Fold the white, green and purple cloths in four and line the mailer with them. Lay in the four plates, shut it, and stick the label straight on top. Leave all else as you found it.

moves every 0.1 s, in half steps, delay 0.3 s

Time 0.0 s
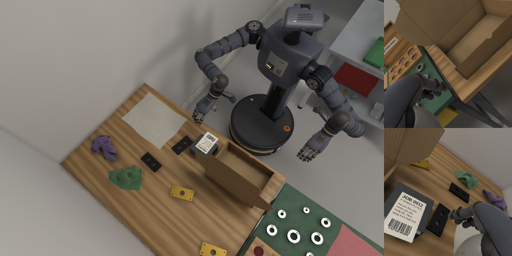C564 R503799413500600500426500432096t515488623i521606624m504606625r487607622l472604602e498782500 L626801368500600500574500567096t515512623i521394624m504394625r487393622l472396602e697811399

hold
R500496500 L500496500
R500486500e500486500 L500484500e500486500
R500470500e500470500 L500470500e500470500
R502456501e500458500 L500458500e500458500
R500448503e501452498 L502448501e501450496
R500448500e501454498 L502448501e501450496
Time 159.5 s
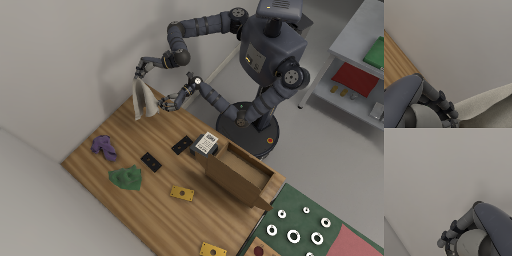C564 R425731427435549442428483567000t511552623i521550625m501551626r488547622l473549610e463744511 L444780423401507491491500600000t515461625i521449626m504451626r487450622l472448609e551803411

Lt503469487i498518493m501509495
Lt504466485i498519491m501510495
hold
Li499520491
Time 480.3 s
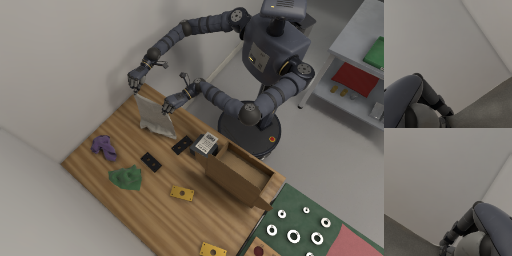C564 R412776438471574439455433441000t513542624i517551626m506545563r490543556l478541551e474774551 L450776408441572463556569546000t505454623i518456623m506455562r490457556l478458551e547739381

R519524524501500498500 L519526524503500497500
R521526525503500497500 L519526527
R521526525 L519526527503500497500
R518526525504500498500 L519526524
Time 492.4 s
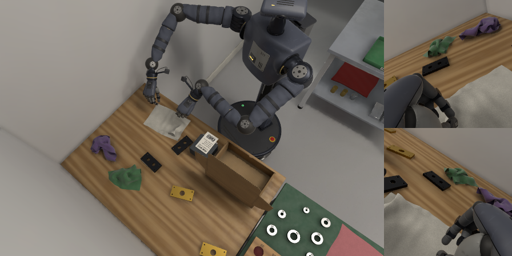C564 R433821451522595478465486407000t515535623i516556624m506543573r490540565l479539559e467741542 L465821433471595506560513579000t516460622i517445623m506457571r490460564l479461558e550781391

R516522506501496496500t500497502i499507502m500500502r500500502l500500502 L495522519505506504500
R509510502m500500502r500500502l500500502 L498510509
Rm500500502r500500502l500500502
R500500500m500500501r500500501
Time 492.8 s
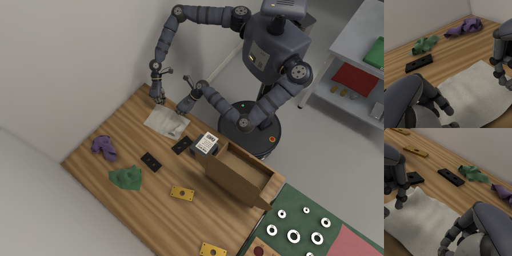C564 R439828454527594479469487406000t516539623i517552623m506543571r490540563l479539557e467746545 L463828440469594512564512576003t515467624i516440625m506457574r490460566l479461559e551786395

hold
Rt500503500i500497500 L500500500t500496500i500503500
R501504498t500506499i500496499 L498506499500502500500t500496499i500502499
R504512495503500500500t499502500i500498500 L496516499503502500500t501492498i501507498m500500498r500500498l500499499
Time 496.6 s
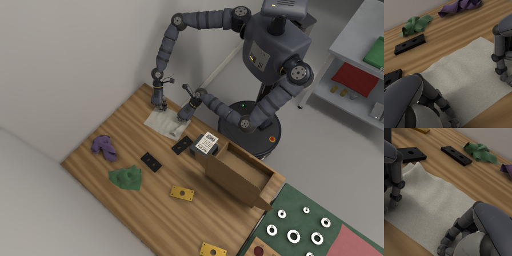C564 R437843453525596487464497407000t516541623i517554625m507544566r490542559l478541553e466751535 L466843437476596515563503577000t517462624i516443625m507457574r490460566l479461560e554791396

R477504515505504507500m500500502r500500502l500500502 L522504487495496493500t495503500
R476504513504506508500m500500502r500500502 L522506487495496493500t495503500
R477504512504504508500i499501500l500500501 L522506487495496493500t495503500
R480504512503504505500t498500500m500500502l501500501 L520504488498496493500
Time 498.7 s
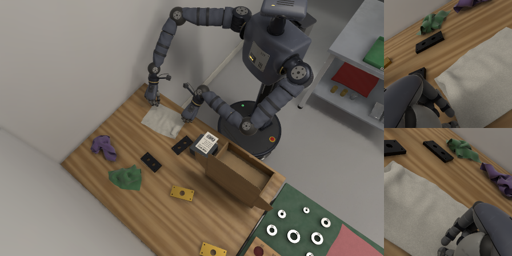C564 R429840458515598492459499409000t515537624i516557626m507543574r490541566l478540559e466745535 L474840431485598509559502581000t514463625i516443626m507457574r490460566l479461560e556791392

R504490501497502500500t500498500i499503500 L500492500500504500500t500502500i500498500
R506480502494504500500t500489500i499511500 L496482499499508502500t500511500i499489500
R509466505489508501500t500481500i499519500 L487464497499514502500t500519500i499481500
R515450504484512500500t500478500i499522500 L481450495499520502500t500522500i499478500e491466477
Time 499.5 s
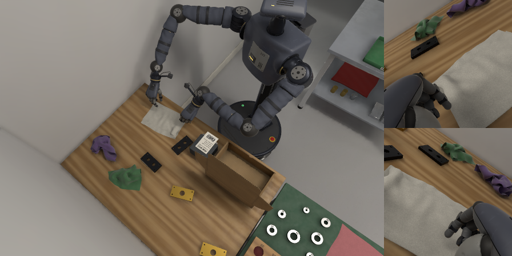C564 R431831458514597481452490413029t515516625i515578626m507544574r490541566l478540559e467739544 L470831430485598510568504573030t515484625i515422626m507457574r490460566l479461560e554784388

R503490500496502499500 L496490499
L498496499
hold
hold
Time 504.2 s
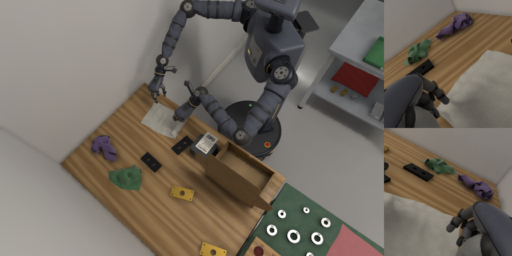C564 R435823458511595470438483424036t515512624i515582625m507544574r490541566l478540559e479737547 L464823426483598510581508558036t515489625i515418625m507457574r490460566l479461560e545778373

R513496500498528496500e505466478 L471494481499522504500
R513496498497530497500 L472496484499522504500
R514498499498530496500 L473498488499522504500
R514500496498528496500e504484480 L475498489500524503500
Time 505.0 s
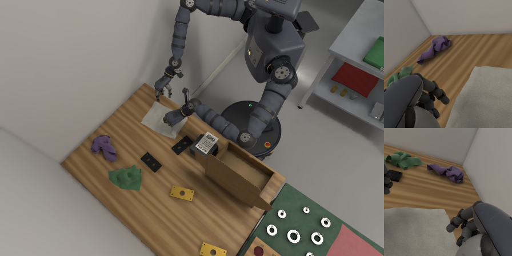C564 R441821457502593463411485458036t515512624i515582625m507544574r490541566l478540559e481725539 L452821419482597515595513528036t515489625i515418625m507457574r490460566l479461560e548773368

R512504492498528496500e495520496 L477502502500526500500
R511506491495528496500e495524496 L479506503498526499500
R509508489495528496500e494534498 L479506503500526497500
R508508488497528495500e494538498 L478508505500528497500
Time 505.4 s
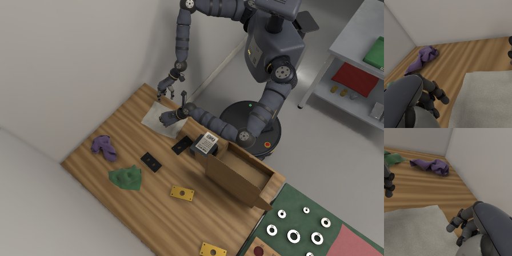C564 R443821455496593462403487478036t515512624i515582625m507544574r490541566l478540559e481727538 L447822420486597518599513509036t515489625i515418625m507457574r490460566l479461560e545770369

R508510488497528495500e495540493 L475508505500528497500
R509512486495528496500e496542492 L476512506500528494500
R507516485495528496500e498548487 L476512506500528494500
R506516484495528496500e499550486 L478516508500530494500
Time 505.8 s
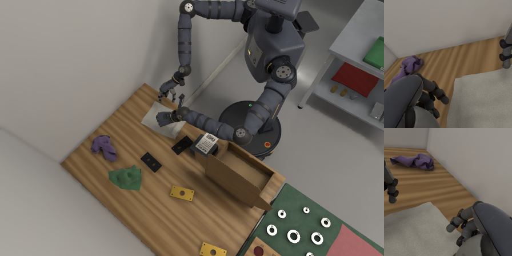C564 R445823453492592461400490499036t515512624i515582625m507544574r490541566l478540559e479735537 L442823421492598519599511489036t515489625i515418625m507457574r490460566l479461560e541767371

R506518484495528493500 L477518509500530494500
R507520482495526493500 L478518510499530492500
R504518483495524496500e505550475 L480516512499528492500
R503514487497520497500e505552494 L485514511500522494500
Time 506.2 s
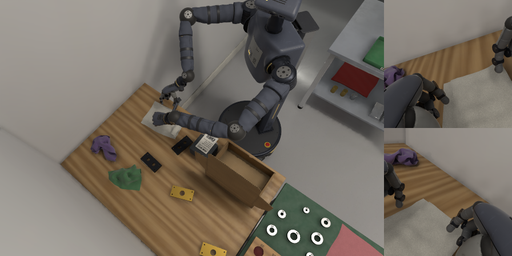C564 R446827449487591460402495521036t515512624i515582625m507544574r490541566l478540559e479745533 L437827422501598520595506468036t515489625i515418625m507457574r490460566l479461560e534768378

R502510494498512499500e504536498 L491508508500514497500
L496504505
R501500498500502500500 L500500500499502502500
L501498498
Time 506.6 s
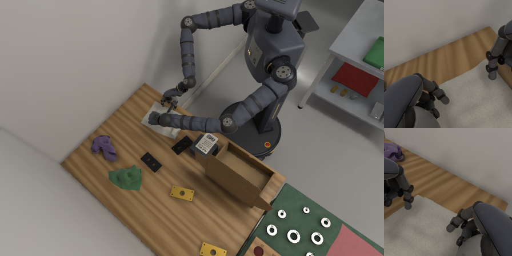C564 R446830447483590460406498534036t515512624i515582625m507544574r490541566l478540559e480754530 L434830425509598520588501453036t515489625i515418625m507457574r490460566l479461560e527770388

hold
L500500500
R499506502 L500506500
R502512501e502520507 L500514500
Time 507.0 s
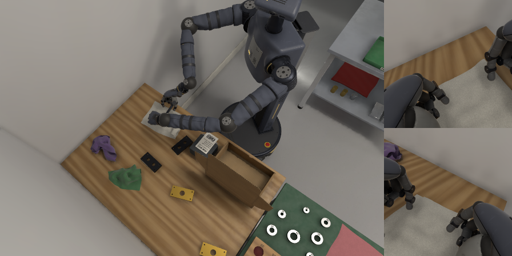C564 R447830446483590460406498535036t515512624i515582625m507544574r490541566l478540559e480754530 L434830425508598519588502452036t515489625i515418625m507457574r490460566l479461560e527770388

R500524500e505536510 L502526501
R499536502 L500536503
R497540500 L500542503
R496540502e509536502 L499540502
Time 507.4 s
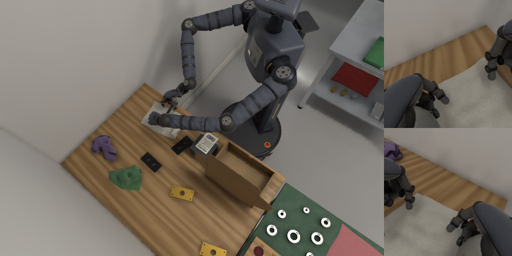C564 R447833447483590460406498535036t515512624i515582625m507544574r490541566l478540559e481758531 L434833425508598519588502452036t515489625i515418625m507457574r490460566l479461560e527772389

R499530502e509538508 L500530500
R499518502e506526508 L500518500
R499506502499500502500
L500502500
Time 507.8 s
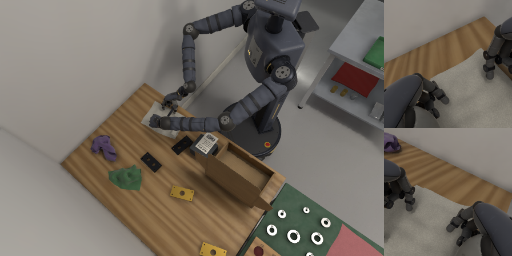C564 R446841447483590460406498535036t515512624i515582625m507544574r490541566l478540559e482766531 L434841425509598519588502452036t515489625i515418625m507457574r490460566l479461560e526776393

hold
hold
hold
R500504500 L502502501
R500506500 L500506500
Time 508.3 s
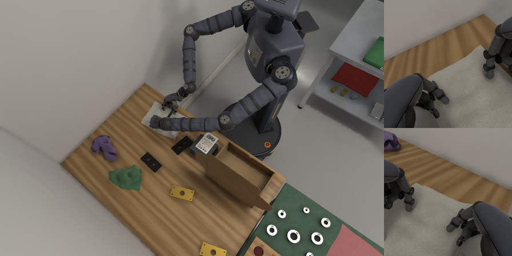C564 R446842447483590460406498535036t515512624i515582625m507544574r490541566l478540559e483767531 L434842425508598519588502452036t515489625i515418625m507457574r490460566l479461560e526776393

R500506500 L500508500
R500506500 L500506500
R502508501 L502508501
R502508501 L502508501t500499500
R500508500
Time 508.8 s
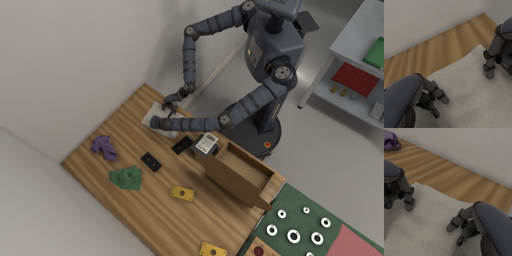C564 R446843447483590460406498535036t515512624i515582625m507544574r490541566l478540559e483768531 L434843425508598519588502452037t515489625i515418625m507457574r490460566l479461560e526776394

R498508499 L500510500
hold
hold
hold
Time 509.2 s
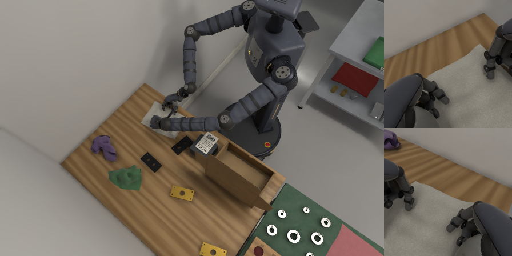C564 R446843447483590459406498535036t516512624i515582625m507544574r490541566l478540559e483768531 L434843425508598519588502452036t515489624i515418625m507457574r490460566l479461560e526777395

hold
Rt498500500
Lt500498500
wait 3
Rt499505500i500495500 Lt500495500i500505500
hold
Ri500495500 Li500505500
Ri500495500 Li500505500
R497510500i500495500 Lt500496500i500505500
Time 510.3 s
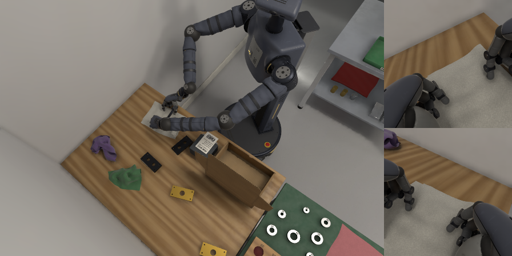C564 R446843447483590459406498535034t516512624i515579626m507544574r490541566l478540559e483768531 L434843425509598519588501452034t515488624i515421626m507457574r490460566l479461560e526777395

Rt499500500i500495500 Lt500501500i500506500
R497508500i500495500 Lt500501500i500506500
Rt499500500i499495500 Li500506500
Ri500495500 Li500506500
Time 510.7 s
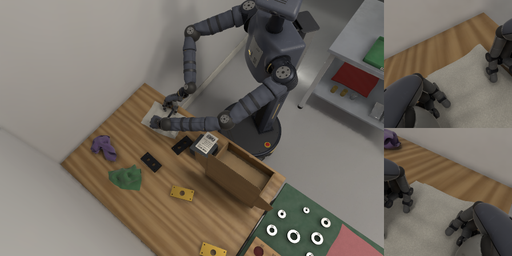C564 R446843447483590459406498535030t516513624i515573626m507544574r490541566l478540559e483769531 L434843425509598519588501452030t515487624i515427626m507457574r490460566l479461560e526777395

Ri500494500 Lt500499500i500506500
Ri500494500 Li501506500
Ri500494500 Li501506500
Ri501494500 Li501506500
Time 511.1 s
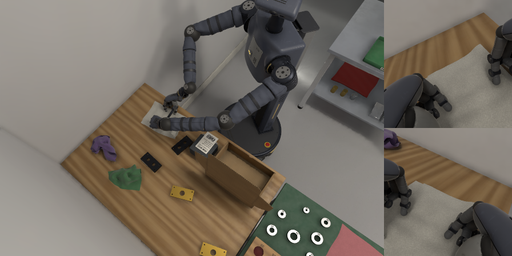C564 R446843447483590459406498535028t516512624i515567626m507544574r490541566l478540559e483769531 L434843425508598519588502452027t515488624i515434626m507457574r490460566l479461560e526777395

Ri501494500 L501510498i501506500
Ri501494500 Li501506500
Ri501494500 Li501506499
R498510499i501494499 L500510500i500506499
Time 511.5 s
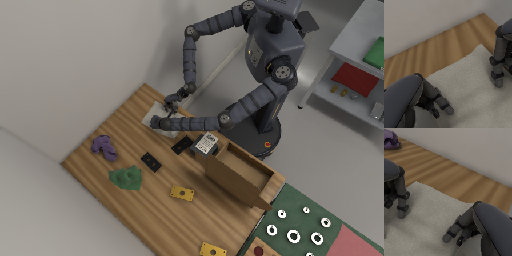C564 R446843447483590459406498535024t516512624i516560626m507544574r490541566l478540559e483769531 L434843425508598519588502452024t515488624i516441626m507457574r490460566l479461560e526777395

Ri501493499 Li500505499
R498508499i500495499 Li500504499
Ri500497499 Li501503499
R498508499t499505500i500501500 Lt500493500
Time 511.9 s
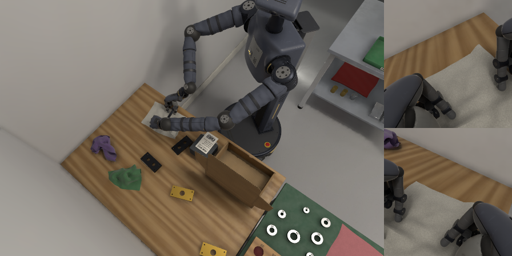C564 R446843447483590459406498535020t516512624i517552626m507544574r490541566l478540559e483769531 L434843425508598519588502452020t515487624i517448625m507457574r490460566l479461560e526777395

Rt500514499i501494498m500500499r500500499 Lt500486499i501507498m500500498r500500498l500500498
Rt500521498i502490496m500500497r500500497l501500498 Lt501479497i502512495m500500497r500500497l501500497
Rt500524496i502486493 Lt501480497i503514494m500500497
Rt500518496i502489494m500500497r500500497l501501497 Lt500484497i502511494m500500497r500500497l501499497
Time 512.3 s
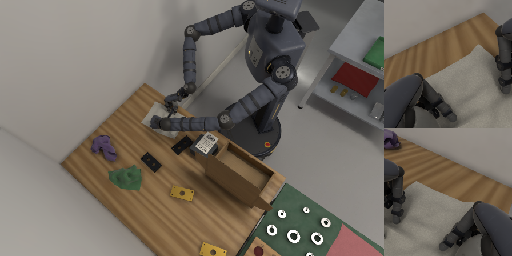C564 R446843447483590459406498535016t516513624i518546624m507544574r490541566l478540559e483769531 L434843425509598519588501452016t515486624i518452624m507457574r490460566l479461560e526777395

Rt499513497m500500497r500500497 Lt500486497m500500497r500500497
Ri501493496m500500497l500500498 Lt500485497m500500497l500500498
Rt499514496m500500497r500500497l500500498 Lt500485496m500500497r500500497l500500498
Rm500500497l500500498 Lm500500497l500500498
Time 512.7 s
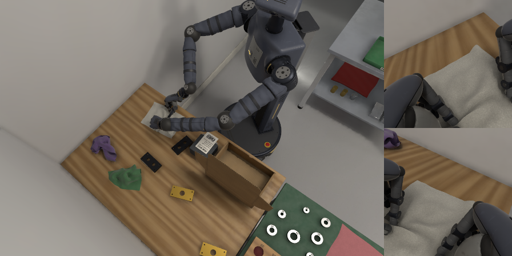C564 R446843447483590459406498535000t517528623i519538621m507544571r490541562l479540556e483769531 L434843425508598519588502452000t516473623i518459622m507457570r490460562l479460556e526777395

Rt500514496m500500497r500501497l500501498 Lm500500497r500499497l500499498
Rm500500497l500501498 Lm500500497l500499498
Rm500500497 Lm500499498
Rt499510497i500497498m500500499 Lt500490498i501506497m500499500r499500500l501500500
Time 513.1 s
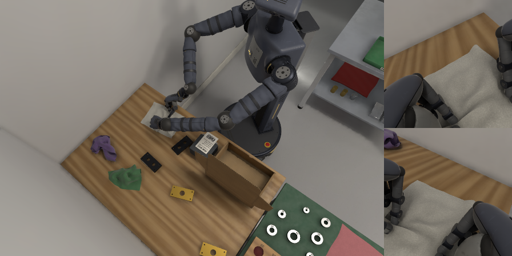C564 R446843447483590459406498535000t517529623i519539621m507544567r490541559l479540554e483769531 L434843425508598519588502452000t516471623i518458622m507457566r491460559l479460553e526777395

R497504500t499497500i498518505m500500504r500499504l501498502 Lt499502500i498486503m500500505r499501502l500501502
R497500500t498484501i496536505m500501508l500499503 L500504500t499515501i497465504m500501509r500500505l500501506
R497496500t498479501i497536503m500501508r500499508l500498506 L499500502t499520501i497463503m500501509r500500505l500501505
R498492499t498479501i499530500m500500502l500499505 L500496500t499521501i499471500r500500503
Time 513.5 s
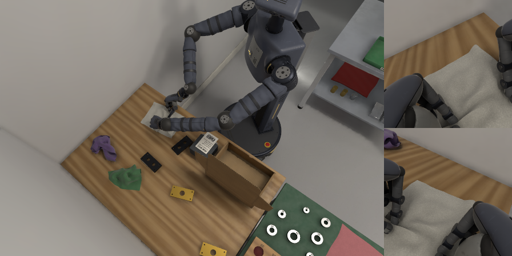C564 R446843447483590459406498535000t517530623i518541622m507544564r490541557l478541552e483769531 L434843425508598519588502452000t516471623i518457623m507456564r490459557l479459552e526777395

R500490500t499485500i500518499m499500502r499501503 L500492500t500516500i500481498r500500502l500500502
R500486500t500496500i500507500m499499502r500500501 L500488500502500501500t500509499i500493499r500500502
R500486500t500502500i499500500l500500501 L500488500t500499500i499500500r500500502l500500502
R498490499i500498500 L500492500t500495500i500503500r500500502
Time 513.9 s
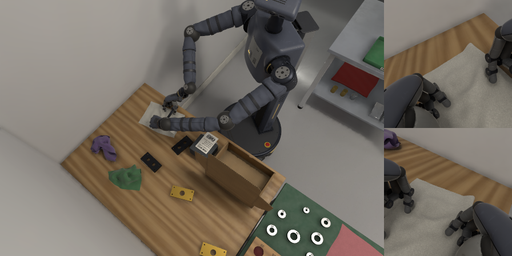C564 R446842447483590460406498535039t515509624i515582626m507544571r490540566l479539559e483768531 L434843425508598519588502452039t515491624i515418626m507457574r490460563l479461557e526776394

Rt500503500 L500496500i500502500
R500498500 L500498500r500500501
hold
hold
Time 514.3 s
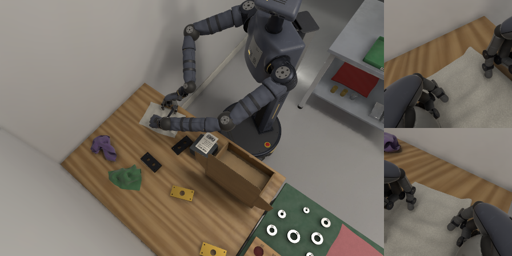C564 R445840447483590460406498535041t515508624i515584625m506543574r490540566l478539560e483767531 L434841425508598520588502452041t515492624i515415625m507457574r490460565l478461559e526776393

hold
R496500502 L497500500500496500500
R492500504500498500500 L494498500498492499500
R486500507498496499500 L492498501500490497500
R482500509497494497500 L490500502500488497500
